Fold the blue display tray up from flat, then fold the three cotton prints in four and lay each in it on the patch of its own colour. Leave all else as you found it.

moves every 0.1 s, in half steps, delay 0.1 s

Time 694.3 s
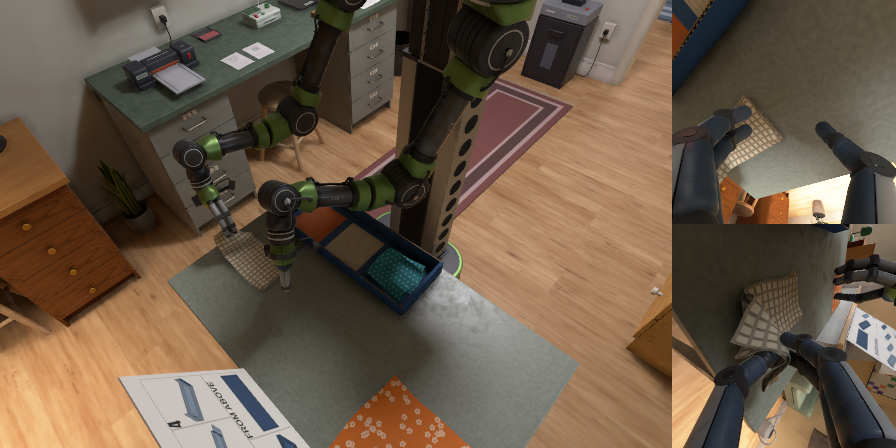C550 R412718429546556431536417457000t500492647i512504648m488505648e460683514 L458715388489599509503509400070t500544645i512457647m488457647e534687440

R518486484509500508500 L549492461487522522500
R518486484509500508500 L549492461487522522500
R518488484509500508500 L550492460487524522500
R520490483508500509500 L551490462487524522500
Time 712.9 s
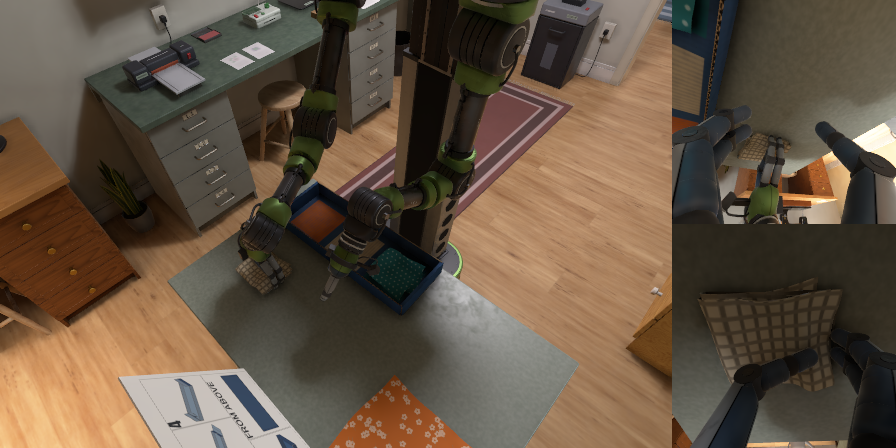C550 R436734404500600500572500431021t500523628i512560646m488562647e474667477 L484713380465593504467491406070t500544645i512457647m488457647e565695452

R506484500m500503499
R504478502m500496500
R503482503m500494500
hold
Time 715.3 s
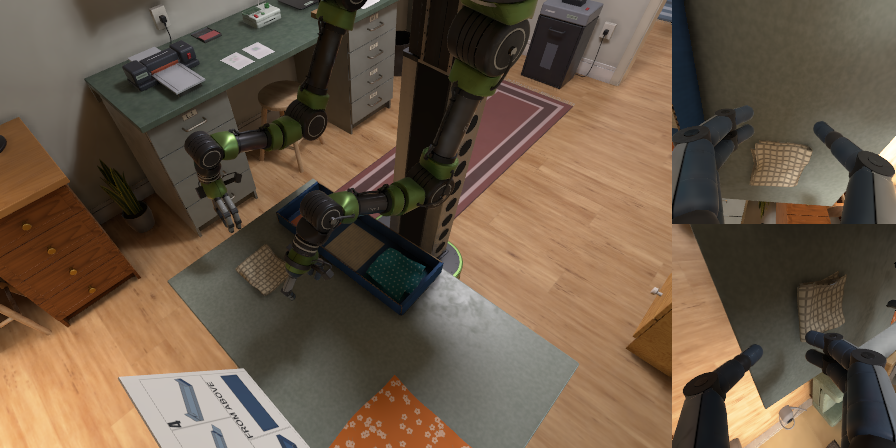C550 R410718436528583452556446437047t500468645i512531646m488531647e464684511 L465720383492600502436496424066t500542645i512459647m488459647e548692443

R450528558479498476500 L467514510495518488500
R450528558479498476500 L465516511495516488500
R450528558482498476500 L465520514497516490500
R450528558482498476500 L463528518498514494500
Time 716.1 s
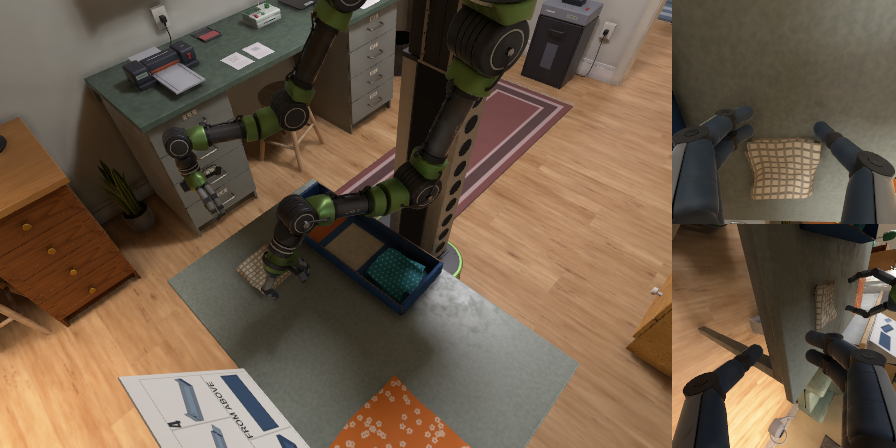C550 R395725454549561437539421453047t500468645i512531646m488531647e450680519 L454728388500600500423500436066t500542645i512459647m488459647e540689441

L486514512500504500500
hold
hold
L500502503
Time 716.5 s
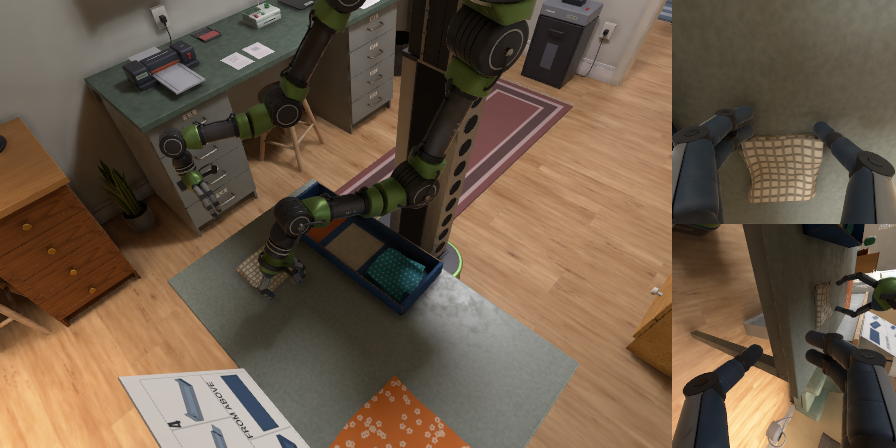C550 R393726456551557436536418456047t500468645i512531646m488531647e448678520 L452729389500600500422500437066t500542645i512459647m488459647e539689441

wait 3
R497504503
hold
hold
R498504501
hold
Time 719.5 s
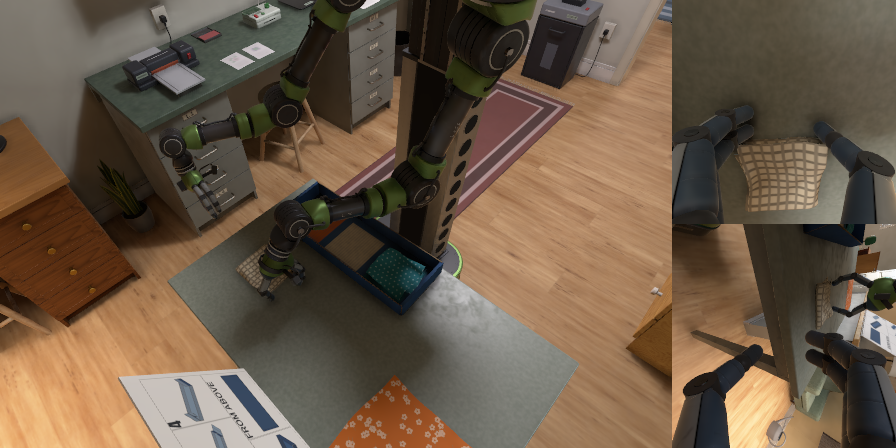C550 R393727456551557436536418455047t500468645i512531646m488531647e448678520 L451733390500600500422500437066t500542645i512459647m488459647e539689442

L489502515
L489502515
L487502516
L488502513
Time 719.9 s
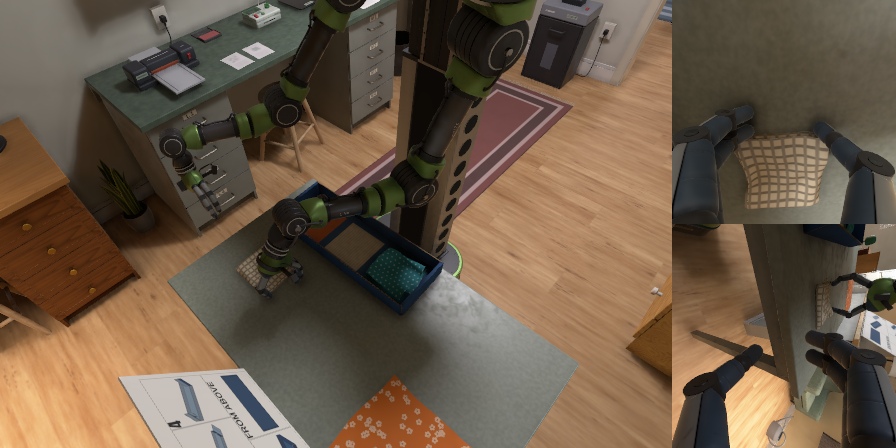C550 R393727456551557436536418455047t500468645i512531646m488531647e448678520 L449733392500600500422500437066t500542645i512459647m488459647e538689442

L488502513
L488504513
L489504515
L489502515
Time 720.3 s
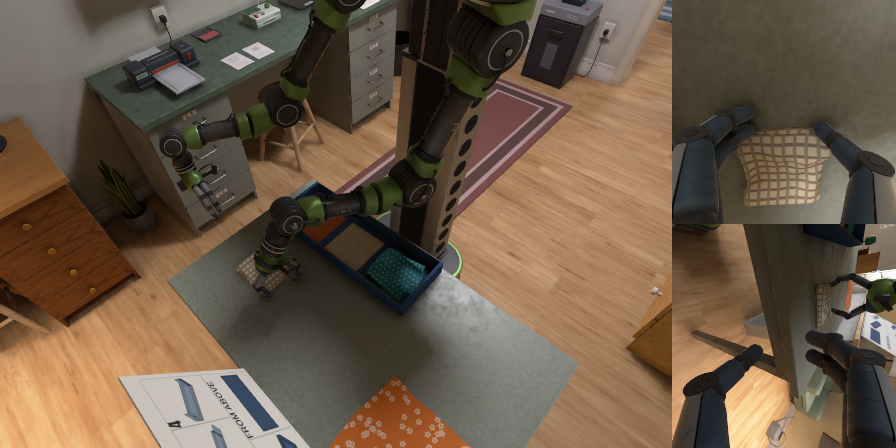C550 R393727456551557436536418455047t500468645i512531646m488531647e448678520 L447733393500600500422500437066t500542645i512459647m488459647e537688442

L489502515
L489504515
L490504513
hold
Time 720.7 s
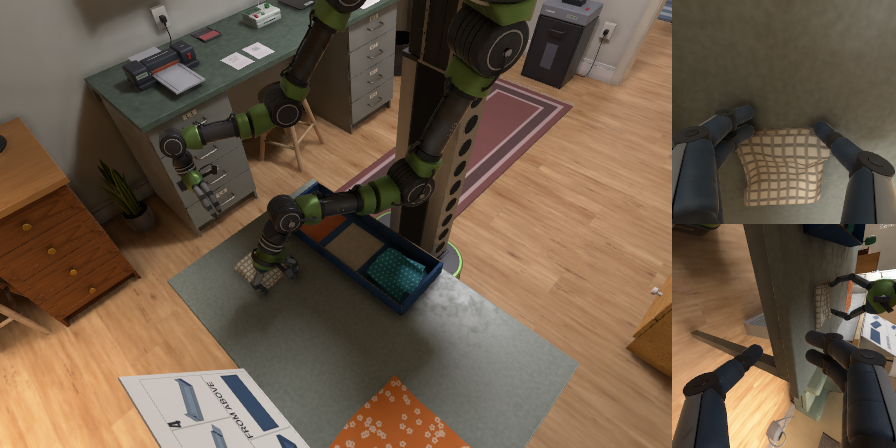C550 R393727456551557436536418455047t500468645i512531646m488531647e448678520 L446733395500600500422500437066t500542645i512459647m488459647e536688443

hold
hold
hold
L495502507
L490502513
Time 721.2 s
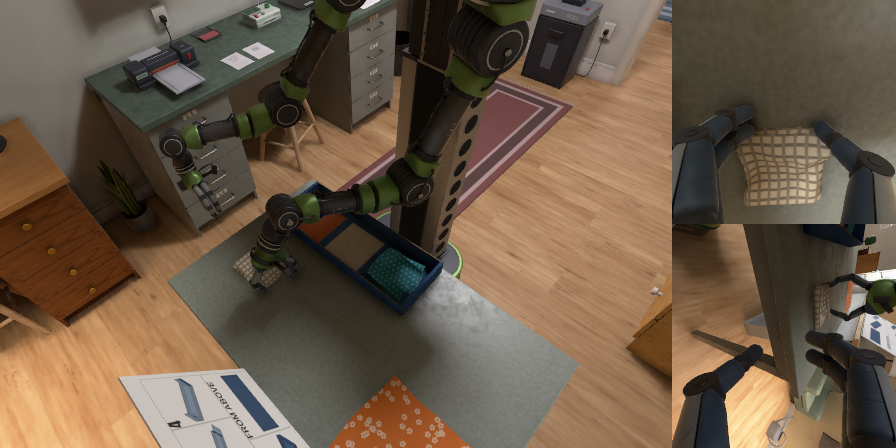C550 R393727456551557436536418455047t500468645i512531646m488531647e448678520 L445733396500600500422500437066t500542645i512459647m488459647e536688443

L486502517
L484502521
L483502523i500500499
L481502524
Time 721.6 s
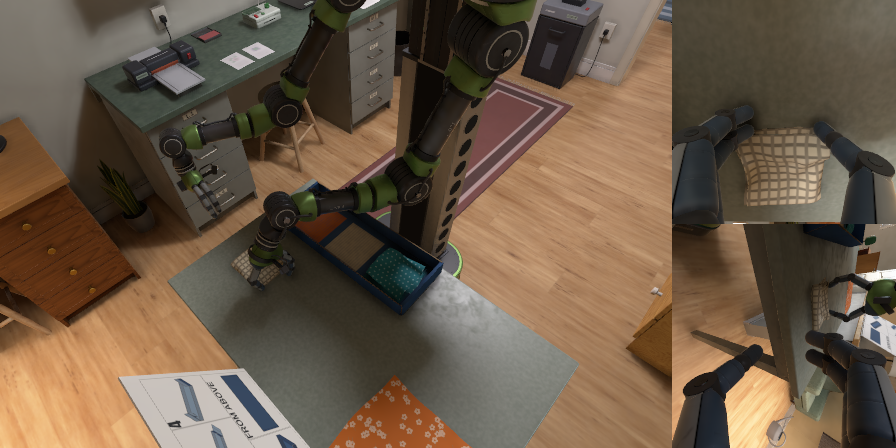C550 R393727456551557436536418455047t500468645i512531646m488531647e448678520 L443733399500600500422500437066t500542645i512459647m488459647e534687443

L480502522
L480502522i500500501
L480502522i500500501
L481502524
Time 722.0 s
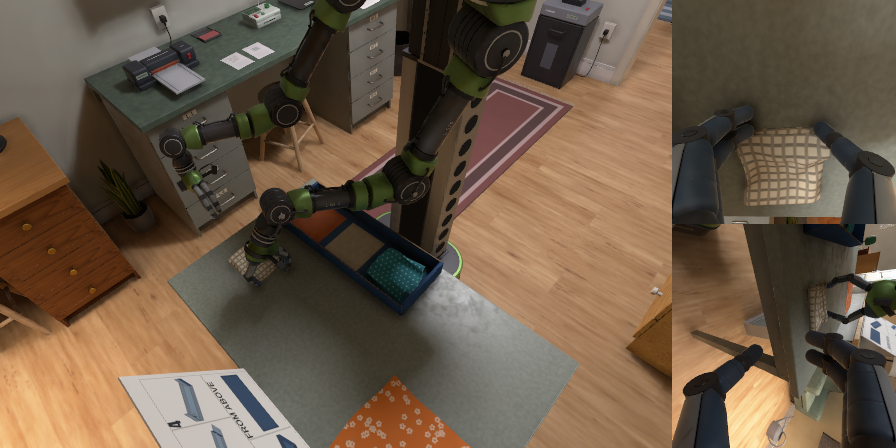C550 R393727456551557436536418455047t500468645i512531646m488531647e448678520 L440733402500600500422500437066t500542645i512459647m488459647e532687444

L483504523
L481504524
L481504524
L481502524
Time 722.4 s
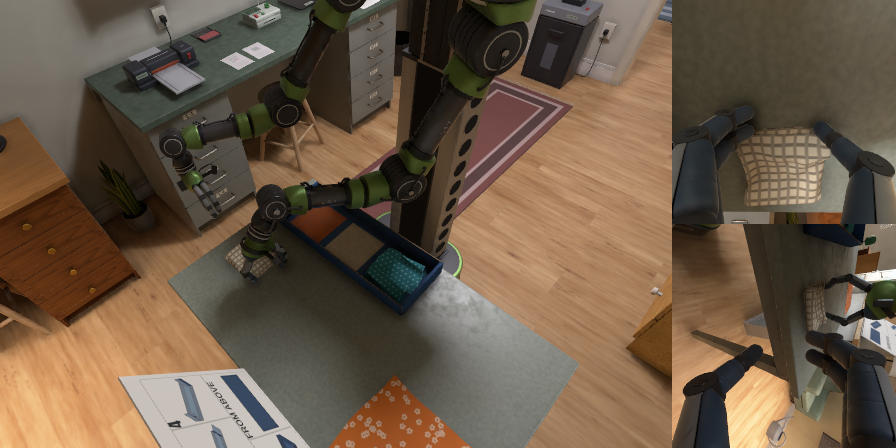C550 R393727456551557436536418455047t500468645i512531646m488531647e448678520 L437733405500600500422500437066t500542645i512459647m488459647e530686445

L481502524
L481502524
L481502524
L480504522
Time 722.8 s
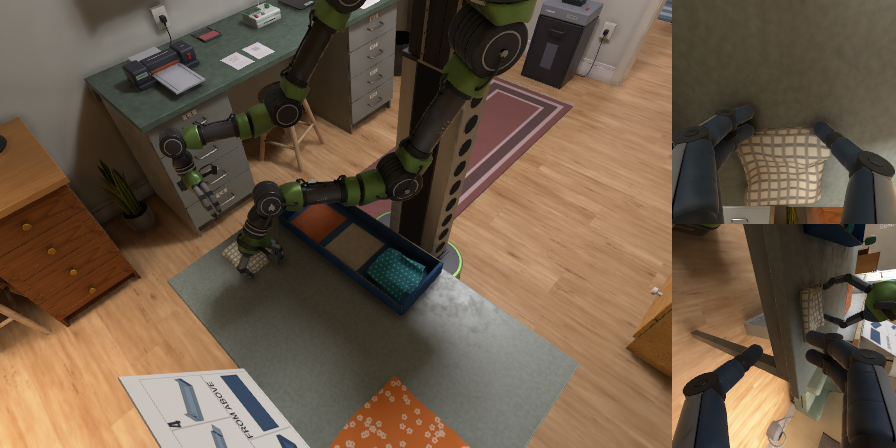C550 R393727456551557436536418455047t500468645i512531646m488531647e448678520 L434733409500600500422500437066t500542645i512459647m488459647e528685445

L480504522
L480504522
L481502524
L483502523
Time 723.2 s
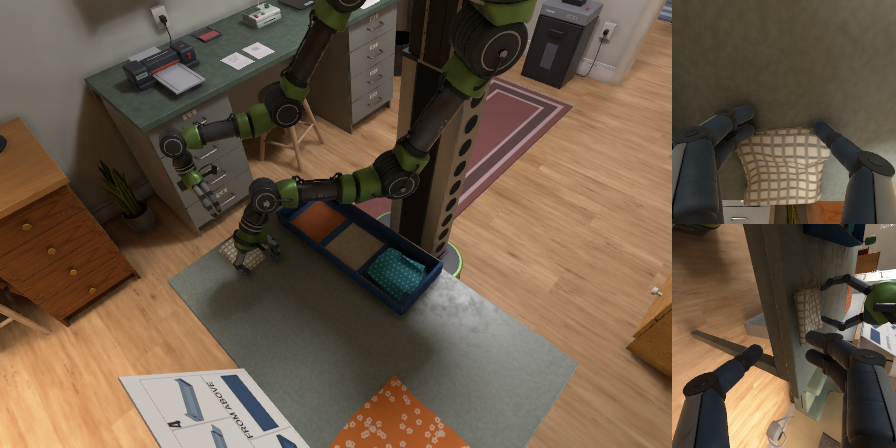C550 R393727456551557436536418455047t500468645i512531646m488531647e448678520 L431733412500600500422500437066t500542645i512459647m488459647e526684446

L483504523
L481504524
L480504522
L478502524
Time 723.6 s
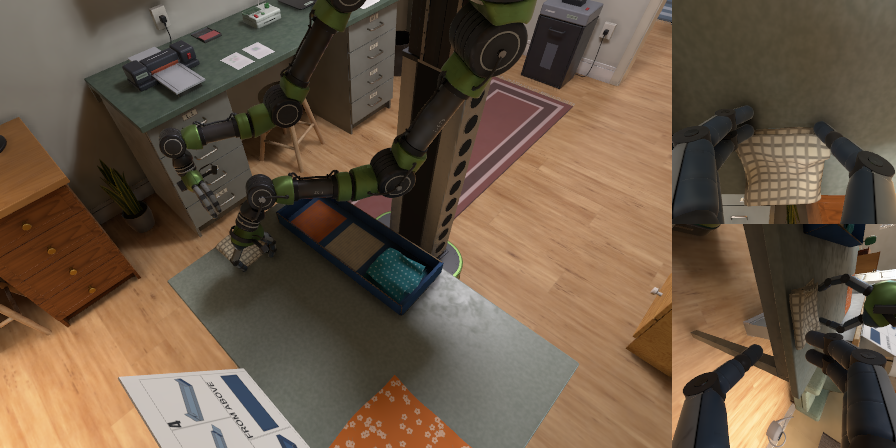C550 R393727456551557436536418455047t500468645i512531646m488531647e448678520 L429733415500600500422500437066t500542645i512459647m488459647e524683447

L480502522
L481502524
L484502519i500500499
L489502515
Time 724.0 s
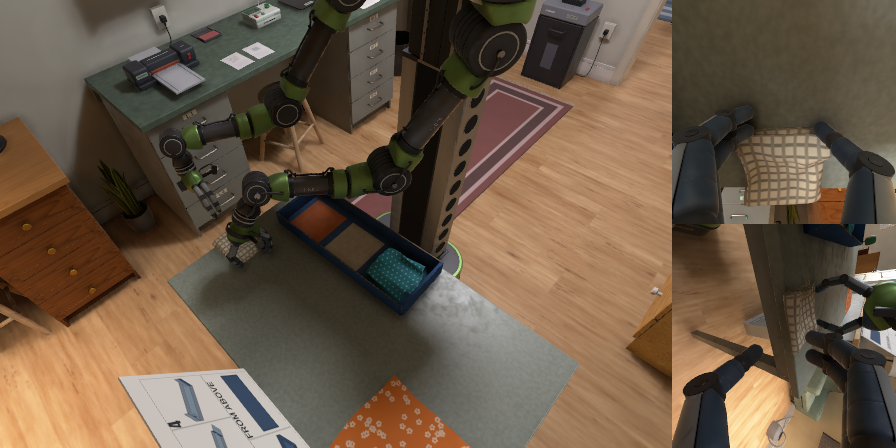C550 R393727456551557436536418455047t500468645i512531646m488531647e448678520 L426733418500600500422500437066t500542645i512459647m488459647e522682448

hold
Li500500501
Li500500501
hold
R500504500t500498500i500502500m500502500
R508512491497500497500
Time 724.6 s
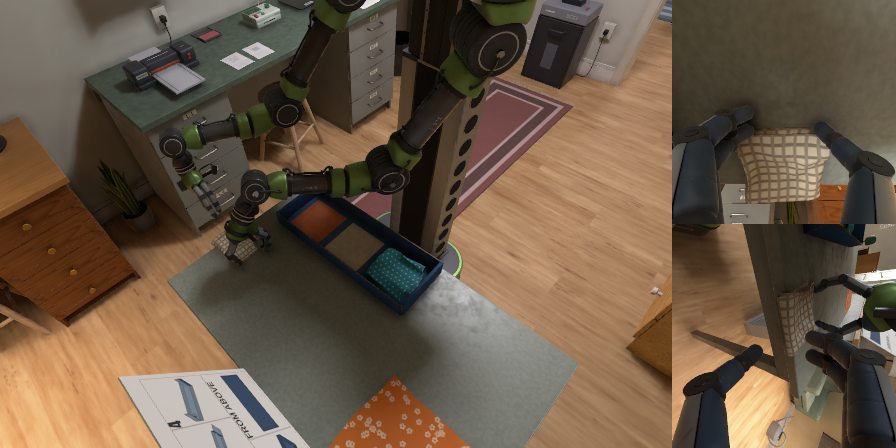C550 R393727456551557436536418455047t500467645i512532646m488531647e448678520 L425733419500600500422500437066t500542645i512459647m488459647e521682448

R517522480496500495500
R524530472495498494500
R527532467492498494500
R527532467492500494500
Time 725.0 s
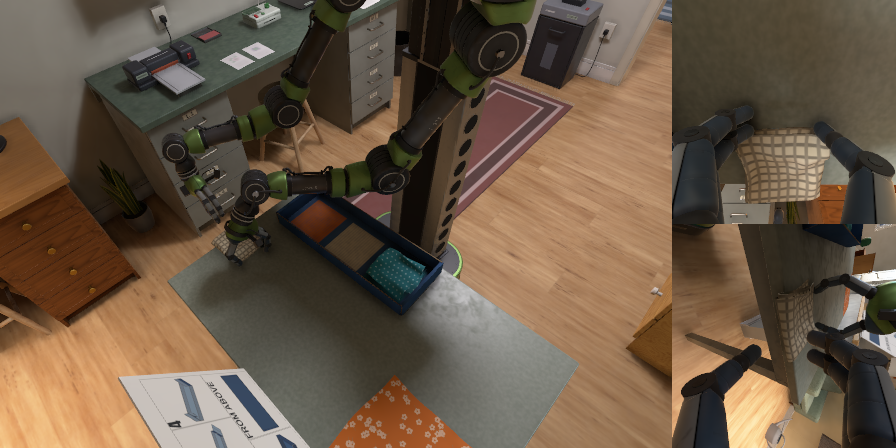C550 R396730452553554435534416458050t500466645i512533646m488533646e449679519 L425733419500600500422500437066t500542645i512459647m488459647e521682448

R528532465492500494500
R530526464
R530520461496500495500
R532512460
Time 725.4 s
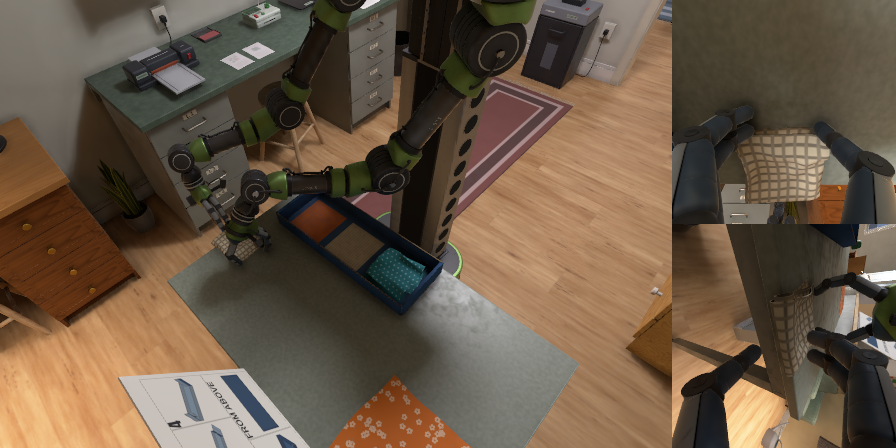C550 R401734446554550433531414461050t500466645i512533646m488533646e450679517 L425733419500600500422500437066t500542645i512459647m488459647e521682448

R530508461
R522504473
Li500500499
R505502496
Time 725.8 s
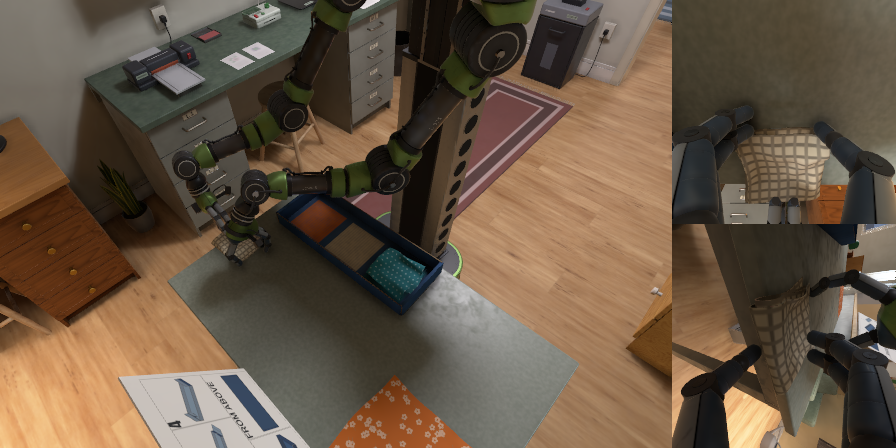C550 R405735440554550432531413461050t500466645i512533646m488533646e452680516 L425733419500600500422500437066t500542645i512459647m488459647e521682448

hold
Li500500501
Li500500501
R498498501
R498488501500500503500
R498480501
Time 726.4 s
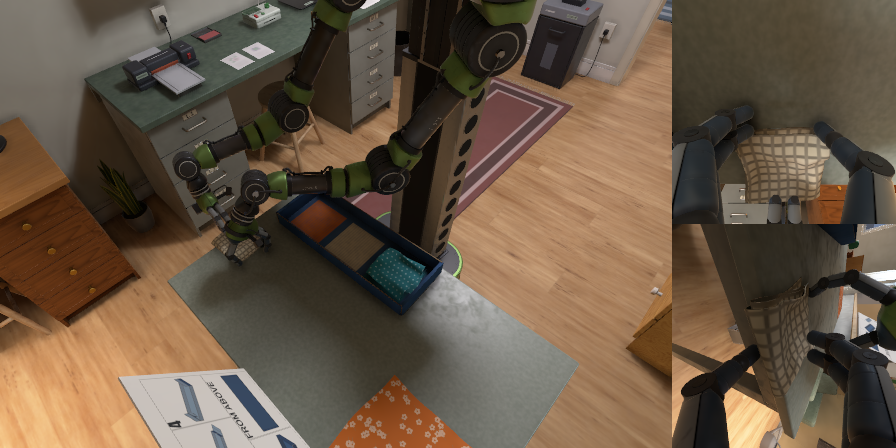C550 R405734440554550432531413461050t500466645i512533646m488533646e452680516 L425733419500600500422500437066t500542645i512459647m488459647e521682448

R498474501
R498472501
R500472500
R502476499
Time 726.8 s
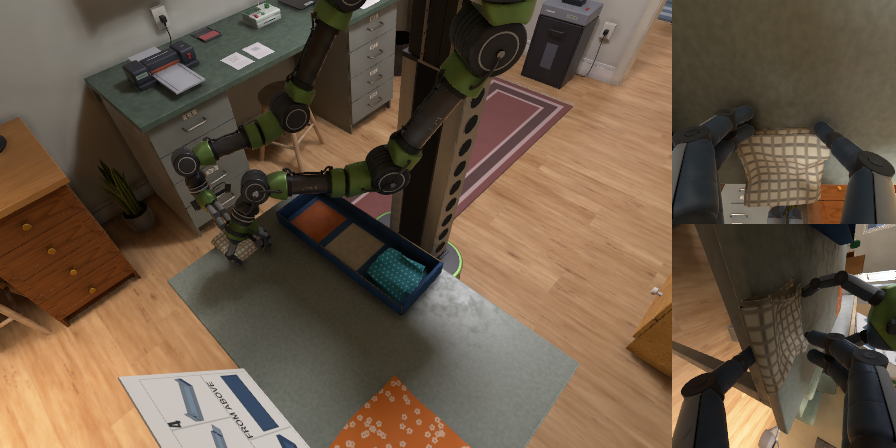C550 R405730440554550432532414461050t500466645i512533646m488533646e453680516 L425733419500600500422500437066t500542645i512459647m488459647e521682448

R505482496
R508490494
R508496491
R508498491 Li500500499
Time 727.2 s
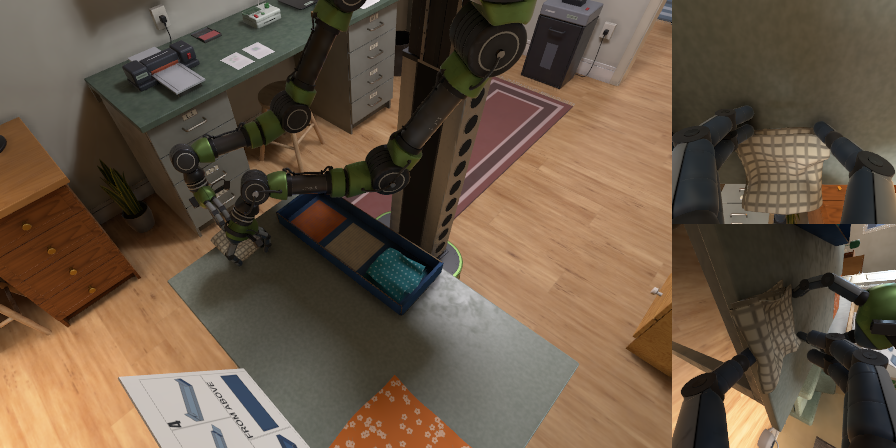C550 R406727439554550432532414461050t500466645i512533646m488533646e454681516 L425733419500600500422500437066t500542645i512459647m488459647e521682448

hold
hold
hold
Li500500501
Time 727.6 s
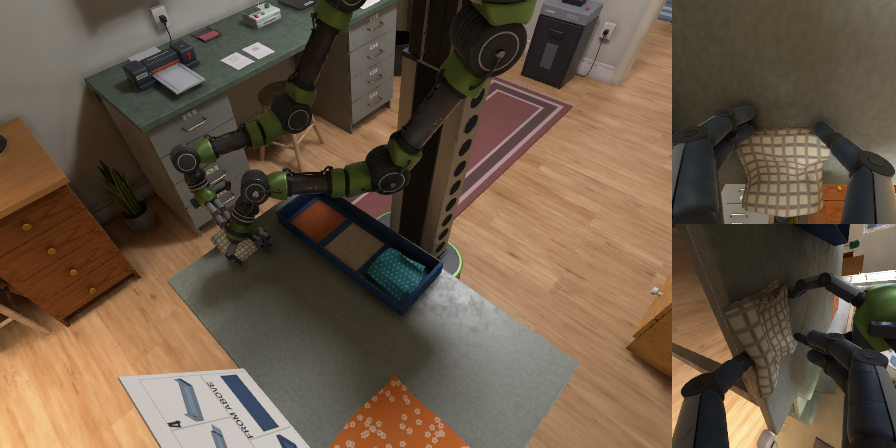C550 R407727438554550432532414461050t500466645i512533646m488533646e454681516 L425733419500600500422500437066t500542645i512459647m488459647e521682448

hold
Rt500504500i500496500m500496500
Rt500505500i500495500m500495500
Rt500505500
Rt500505500i500495500m500495500
Rt500505500i500495500m500495500
Rt500505500i500495500m500495500
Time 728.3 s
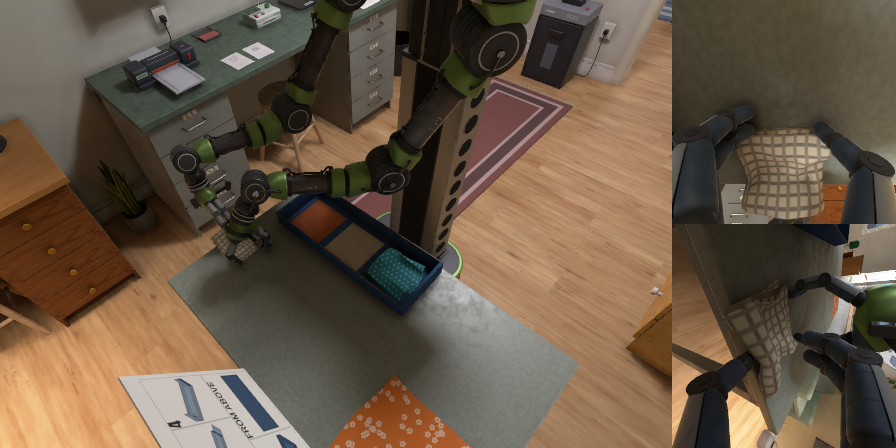C550 R407727438554550432532414461038t500472645i512527646m488527646e454681516 L425733419500600500422500437066t500542645i512459647m488459647e521682448

Rt500505500i500495500m500495500
Rt500505500i500495500m500495500
Rt500505500i500495500m500495500
Rt500505500i500496500m500495500 Li500500499
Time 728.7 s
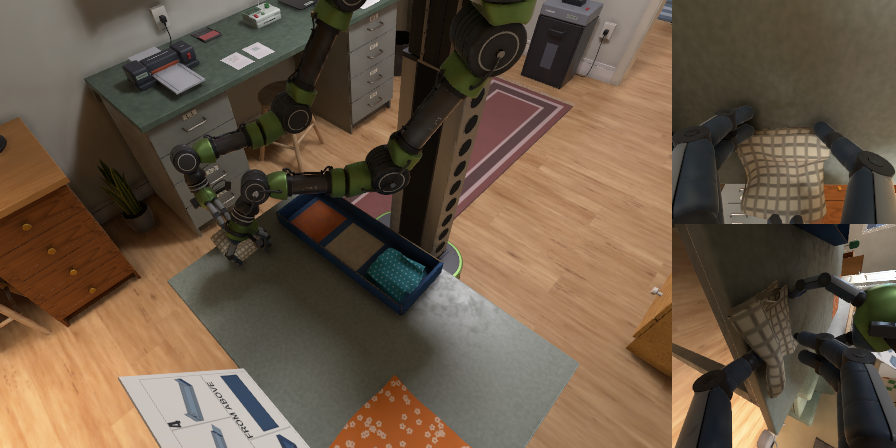C550 R407727438554550432532414461026t500478645i512521646m488521646e454681516 L425733419500600500422500437066t500542645i512459647m488459647e521682448

Rt500505500i500496500m500495500
Rt500505500i500496500m500495500
Rt500505500i500496500m500495500
Rt500505500i500495500m500495500 Li500500501
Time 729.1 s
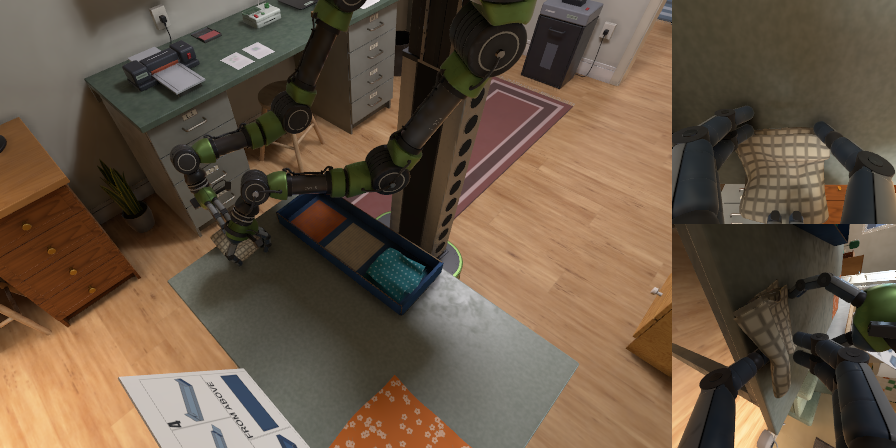C550 R407727438554550432532414461014t500485646i512516646m488515647e454681516 L425733419500600500422500437066t500542645i512459646m488459647e521682448

Rt500505500i500495500m500495500
Rt500505500i500495500m500495500
Rt500505500i500495500m500495500
Rt500505500i500495500m500495500
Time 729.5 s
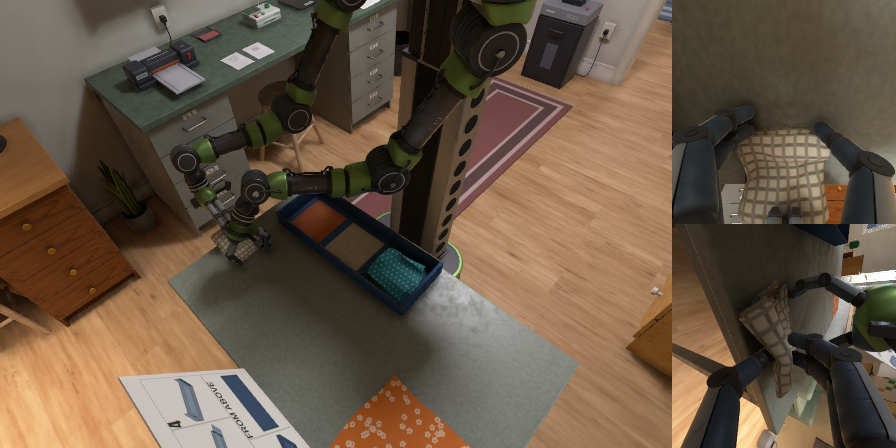C550 R407727438554550432532414461003t500490646i512511647m488509647e454681516 L425733419500600500422500437066t500542645i512459647m488459647e521682448

Rt500505500i500495500m500495500
Rt500506500i500495500m500494500
Rt500502499i500494499m500493499
Ri500493499m500492498
Ri500492499m500496498
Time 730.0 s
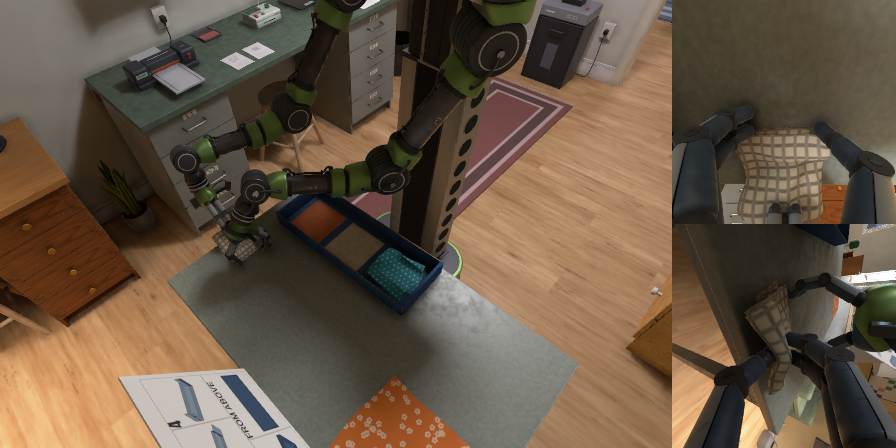C550 R407727438554550432532414461000t500490647i512508648m488507648e454681516 L425733419500600500422500437066t500542645i512459647m488459647e521682448

Rt500506498i500497499m500496498 Li500500499
Rt500510496i500495497m500493497
Rt500513495i500493496m500491496
Rm500490496
Rt500512495 Li500500501
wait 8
Li500500499
hold
hold
hold
Li500500501
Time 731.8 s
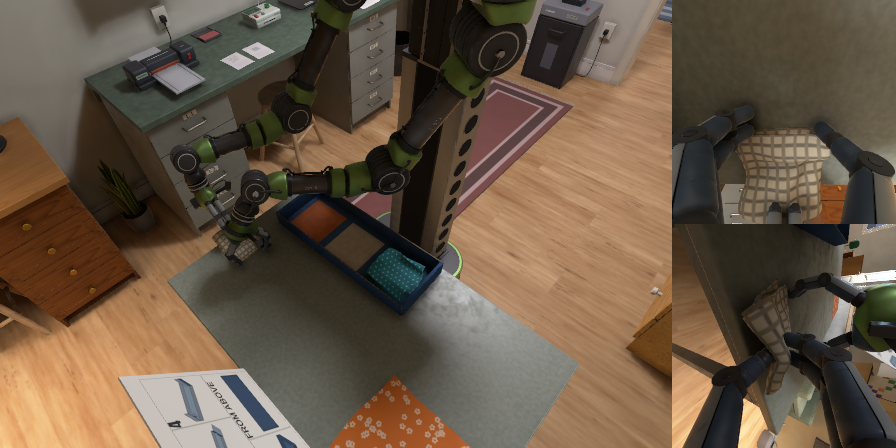C550 R407727438554550432532414461000t500491647i512507648m488507648e454681516 L425733419500600500422500437066t500542645i512459647m488459647e521682448

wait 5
R500500503 L498500501
R500490503e507486489 L498490501e518496490
R500474503e507470489 L498474501e518480490
R498456501e505454488 L500456503e516462491
R498440501e505446488 L500442503e516454491
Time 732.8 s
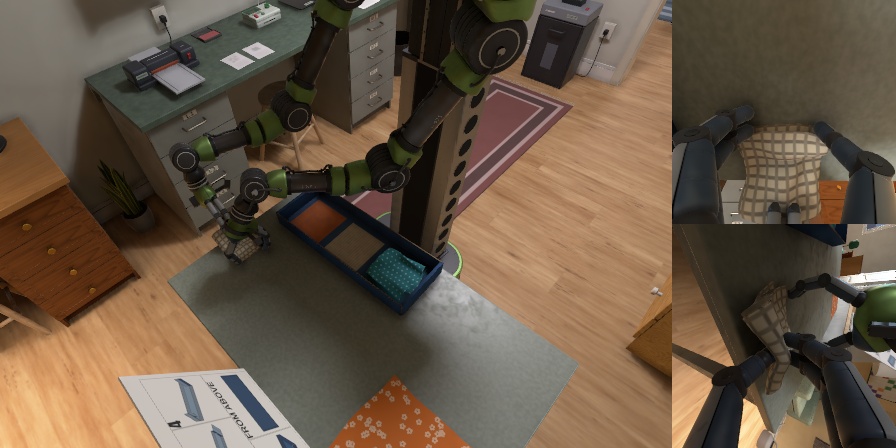C550 R407723438554550432532414461000t500491647i512507648m488507648e455677516 L425730419500600500422500437066t500542645i512459647m488459647e521678448

R500434503e507444489 L500434503e515452490
R500436503e507444489 L498436504e515452490
R500442503e507444489 L497442503e515452490
R498446501e507444489 L497446503e515452490
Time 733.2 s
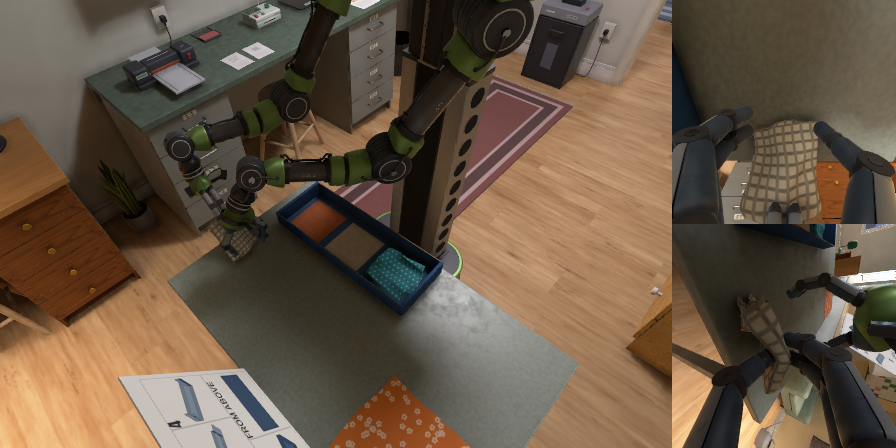C550 R407713438554550432532414461000t500491647i512507648m488507648e455669516 L425719419500600500422500437066t500542645i512459647m488459647e521669448

R498446501e505444488 L498448501e517452489
R498446501e508444488 L500446503e518452490
R500446503e508444488 L500446503e518452490
R498446504e508444488 L500446503e518452490
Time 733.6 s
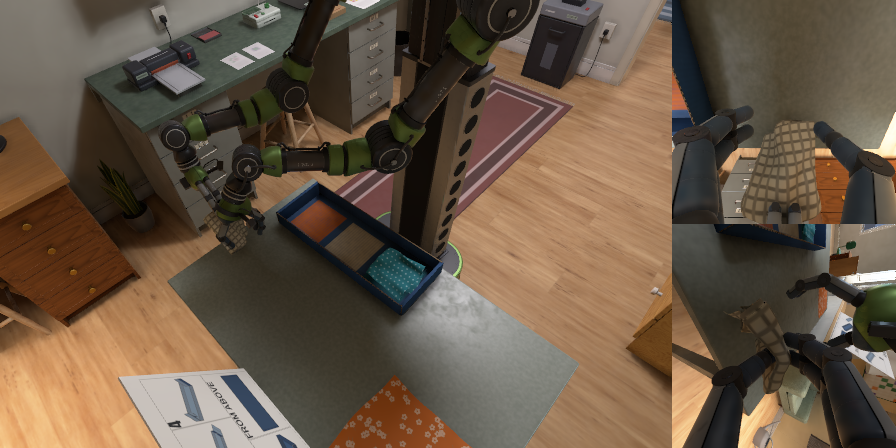C550 R407704438554550432532414461000t500491647i512507648m488507648e454659516 L425710419500600500422500437066t500542645i512459647m488459647e521660448

R498446504e508444488 L500446503e518452490
R498452504e507444486 L498452504e518452490
R500464503e507448486 L497464503e518458490
R500480503
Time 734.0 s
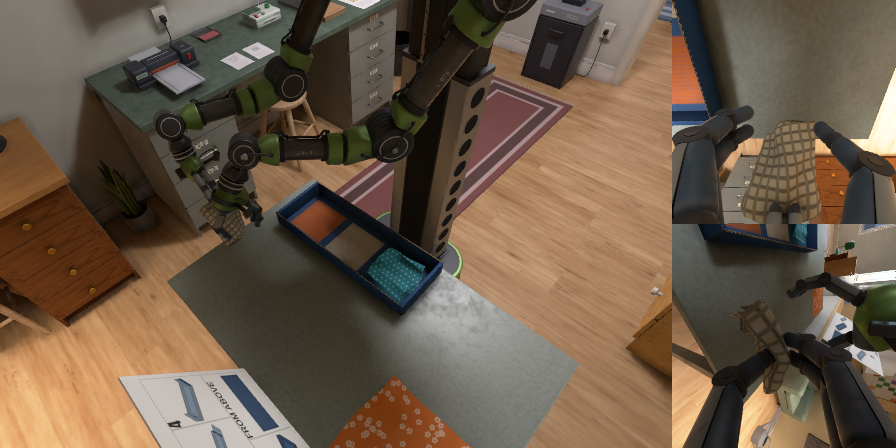C550 R407695438554550432532414461000t500491647i512507648m488507648e454651516 L425702419500600500422500437066t500542645i512459647m488459647e521651448

L498492501
hold
R498500501
hold
hold
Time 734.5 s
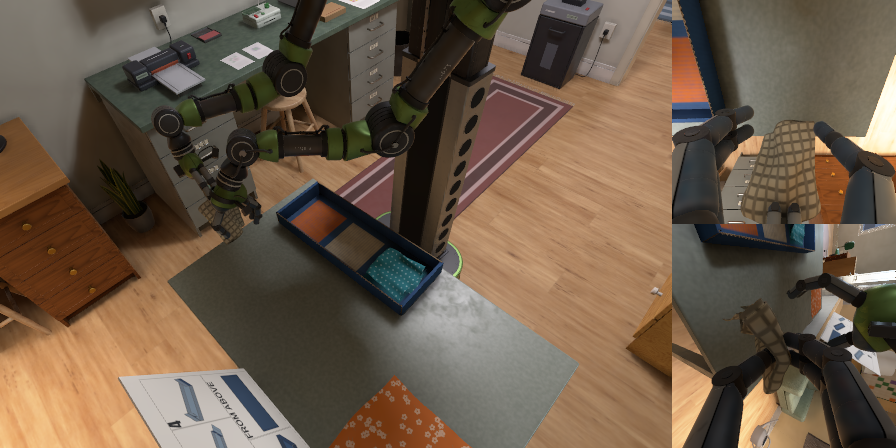C550 R407694438554550432532414461000t500491647i512507648m488507648e454649516 L425701419500600500422500437066t500542645i512459647m488459647e521649448

hold
R532498504497500497500 L522492479500496500500
R566496507496500495500 L543482455502490499500
R595496506 L563472436502486499500
R606496504496500495500 L572468431502482499500
